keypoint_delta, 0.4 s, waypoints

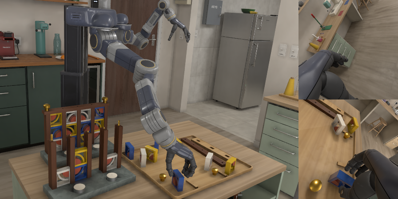R 141 539 940, 0 100 0, 94 0 33, 37, tips 15 22 124, 21 73 125, 4 75 125, -12 73 121, -28 75 109. L 200 160 1933, 0 100 0, -100 0 9, 96, tips 15 12 123, 21 -106 124, 4 -106 125, -13 -107 122, -28 -104 102. Base. Camera 604, 2 28 96, 100 -7 0

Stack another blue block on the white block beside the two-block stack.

R500503500507501503493501498t501507500i500494500m500494500r500505500l501505500 L500500500t500500500 B500500500
